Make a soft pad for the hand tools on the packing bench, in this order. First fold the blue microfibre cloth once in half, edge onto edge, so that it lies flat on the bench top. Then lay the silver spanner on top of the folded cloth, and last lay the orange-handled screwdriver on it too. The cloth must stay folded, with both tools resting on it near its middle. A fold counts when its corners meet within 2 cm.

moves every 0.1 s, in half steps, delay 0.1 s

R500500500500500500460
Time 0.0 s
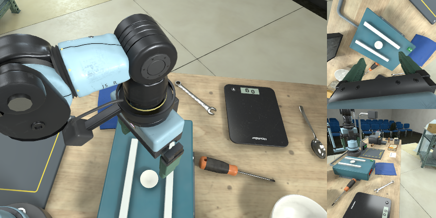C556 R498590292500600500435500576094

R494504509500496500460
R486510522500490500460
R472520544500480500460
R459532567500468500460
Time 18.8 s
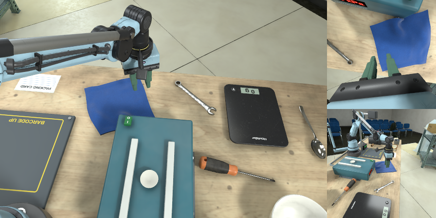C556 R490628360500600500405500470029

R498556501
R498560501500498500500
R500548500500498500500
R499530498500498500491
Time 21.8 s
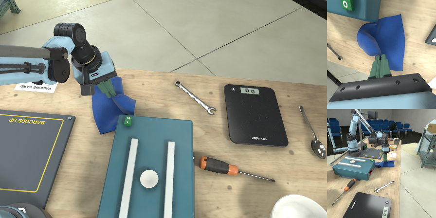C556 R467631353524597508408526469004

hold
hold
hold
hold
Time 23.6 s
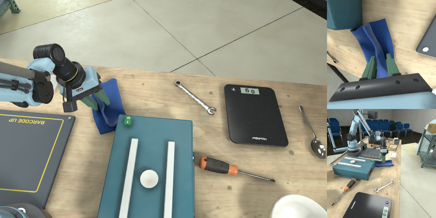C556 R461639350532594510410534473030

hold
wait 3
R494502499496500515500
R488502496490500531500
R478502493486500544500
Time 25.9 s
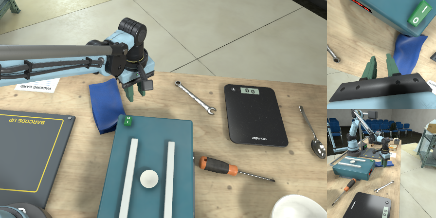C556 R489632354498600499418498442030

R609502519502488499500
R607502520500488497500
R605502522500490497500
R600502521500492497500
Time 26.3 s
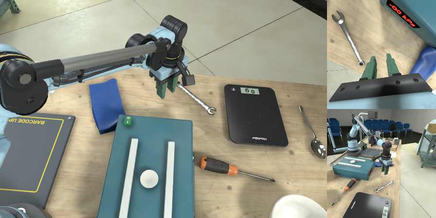C556 R512632358498600499424498436030

R590502518502492496500
R561502514503494498500
R535502508502496499500
R518502505
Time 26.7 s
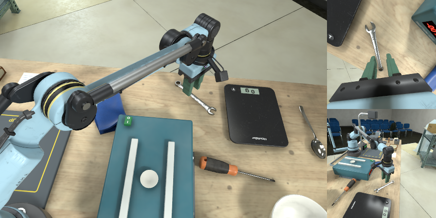C556 R530632361499600500427499431030

R514500502
hold
hold
hold
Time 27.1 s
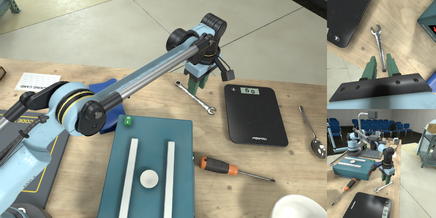C556 R533632362500600500428500431030

R500514500
R500530500
R500538500
R500538500
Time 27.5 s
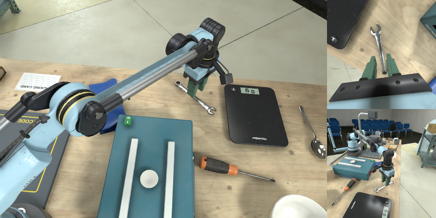C556 R533637362500600500428500431030

R500532500
R499524498
R499514498
hold
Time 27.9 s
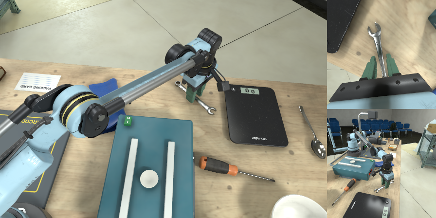C556 R533643361500600500428500431030

hold
R500500500500500500470
hold
hold
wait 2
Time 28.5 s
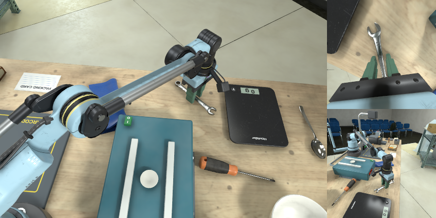C556 R533643361500600500428500431020

hold
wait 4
R500478500
R498454501
R485432503500502500500
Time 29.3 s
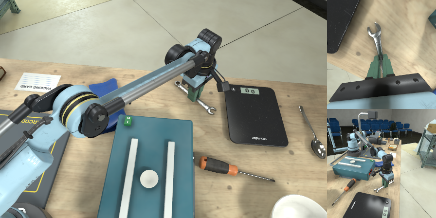C556 R533641361500600500428500431013

R464426508500506500500
R433448515500514500500
R405478518500518500500
R388496510500522500500
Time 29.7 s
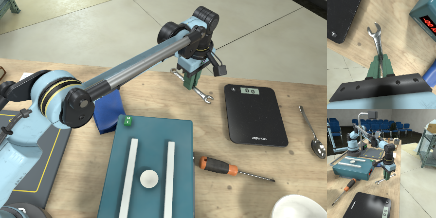C556 R525628363500600500424500435013

R385500500498522501500
R385502490498524501500
R387502481498524501500
R387502474500524503500
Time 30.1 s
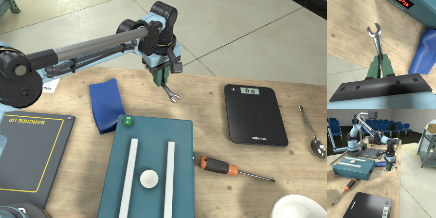C556 R502628364501600500415501447013

R389502470500522503500
R389504470500522500500
R397508472500522500500
R425522479498516501500
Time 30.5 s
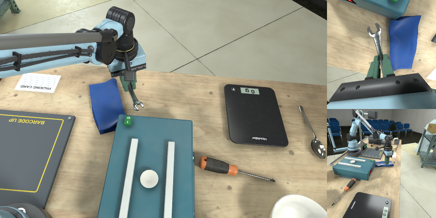C556 R478629358501600500407501462013

R458532488498508501500
R482524495498504501500
hold
hold
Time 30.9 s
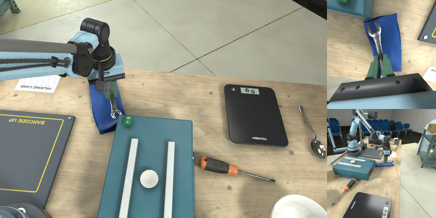C556 R467634355500600500405500470013

hold
hold
R501516502
R500532500
R500534500
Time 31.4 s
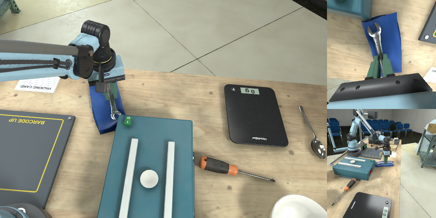C556 R467636355500600500405500470013

R500528500500500500514
R500516500500500500512
R500506500
hold
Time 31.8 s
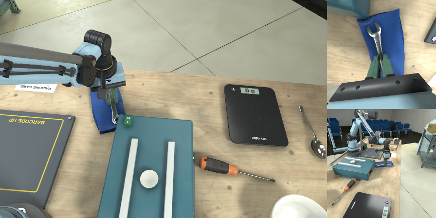C556 R467641355500600500405500470013

hold
hold
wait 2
R500480500
R503456498
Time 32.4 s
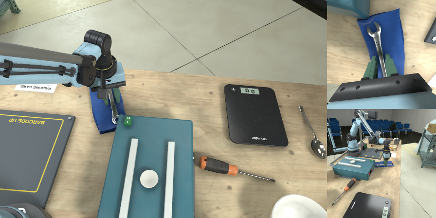C556 R467641355500600500405500470025

R519434492500510500500
R537424484500524500527
R562434474500540500500
R584456466500552500500
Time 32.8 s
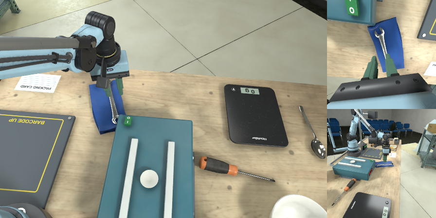C556 R473627352500600500402500481025

R596468460500558500500
R597474457500560500500
R594478454500562500500
R593480452500564500500
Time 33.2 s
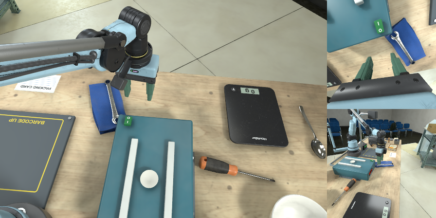C556 R492620344499600500403499523052

R594484449499566498500
R593488445499566498500
R591494441499568498500
R589498438500570497500
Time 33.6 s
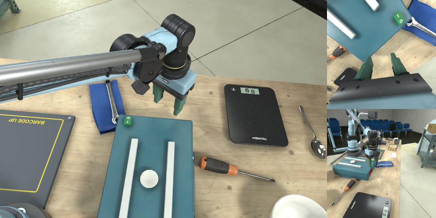C556 R512617333499600500424499565052

R586500435499572498500
R585504433500572500500
R581514431500570500500
R574528431499568498500
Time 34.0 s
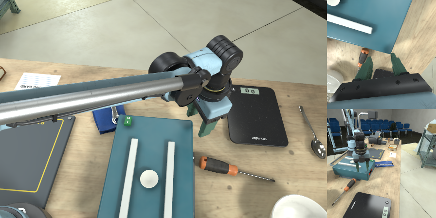C556 R530617319499600500467499595052

R560546432499562498500
R547560435499556498500
R530552452500540500500
R517538469500526500500
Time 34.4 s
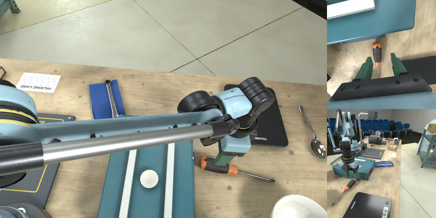C556 R542628304500600500513500599052

R509520484500512500500
hold
hold
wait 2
R498512497500506500500
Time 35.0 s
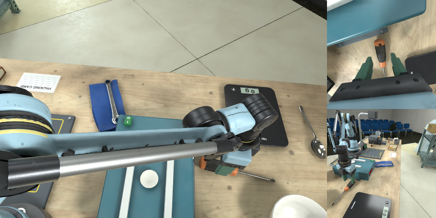C556 R543631302500600500518500598052

R497524495500510500500
R497536495500508500500
R499540498500504500500
R500536500
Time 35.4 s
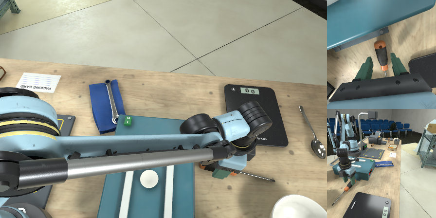C556 R543636302500600500523500597052

R500526500
R500514500
hold
hold
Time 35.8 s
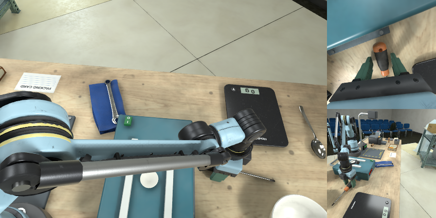C556 R543641302500600500524500597052

R500500500500500500460
R500500500500500500460
R500500500500500500460
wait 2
R500500500500500500464
hold
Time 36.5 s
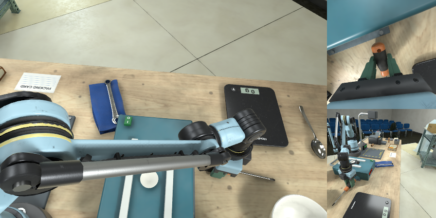C556 R543641302500600500523500597033

hold
R500480500
R502456499
R503428500
R501410502499498498500
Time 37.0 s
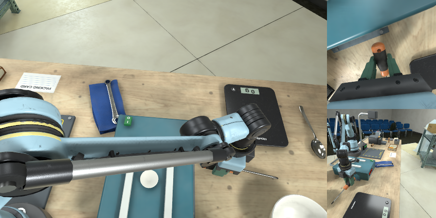C556 R543635302499600500523500597033

R485406518499486498500
R466420536500468500500
R445448558500450500500
R427478573500436500500
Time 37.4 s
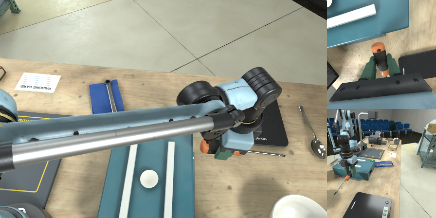C556 R539617307500600500508500600033

R418494582500430500500
R418498582501430502500
R418498582501430502500
R417498580500430500500
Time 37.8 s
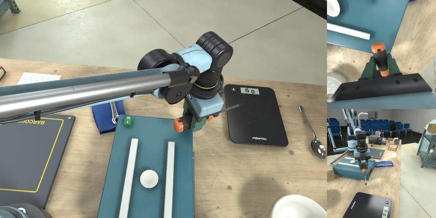C556 R522616323500600500459500591033

R412500576500426500500
R408500571501426502500
R403500563501424502500
R397502552500424500500
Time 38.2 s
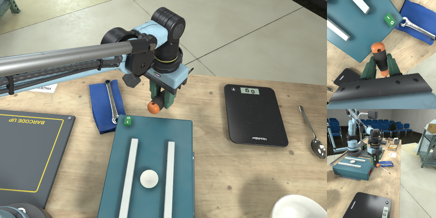C556 R503616339500600500418500557033

R392504531500424500500
R389506512501426502500
R387508491501428502500
R392514478501434502500
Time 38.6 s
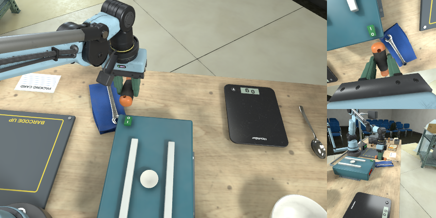C556 R480617344500600500400500506033

R410540473500448500500
R436566474498462501500
R467568481498480501500
R492554489
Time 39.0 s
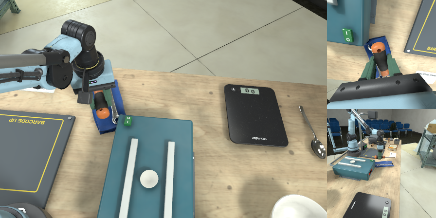C556 R463627339500600500404500471033

R501530494501500502500
hold
hold
hold
R502516496500504500500
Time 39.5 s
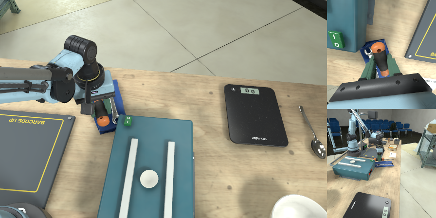C556 R463632338500600500405500470033

R503532493500506500500
R501534494500506500500
R499528498500502500514
R500516500500500500508
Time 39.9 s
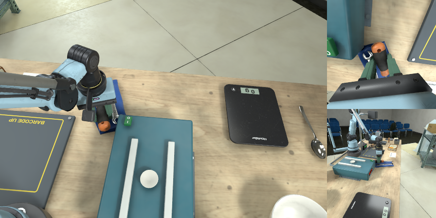C556 R463638337500600500404500473033

hold
R500500500
hold
hold
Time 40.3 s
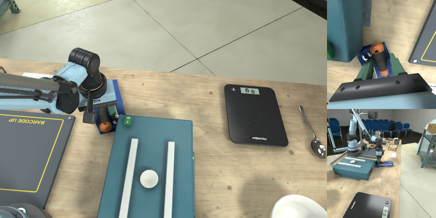C556 R463639337500600500404500473041

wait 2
R500480500
R500458500
R498430497
R497410492500500500529
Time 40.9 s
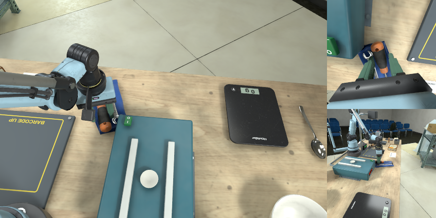C556 R463635337500600500404500473041

R492402481
R489406474
R490428475
R492452481
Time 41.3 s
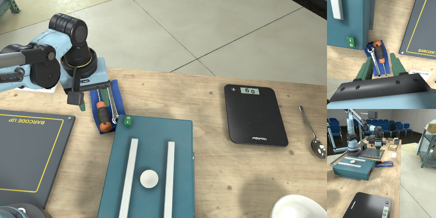C556 R462616334500600500404500473056

R496478491
R498492497
hold
hold
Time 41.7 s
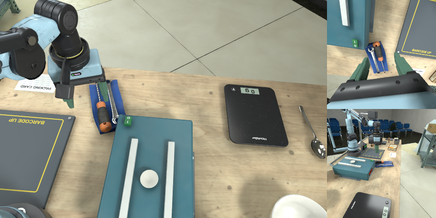C556 R461609331500600500404500473070

hold
hold
hold
hold
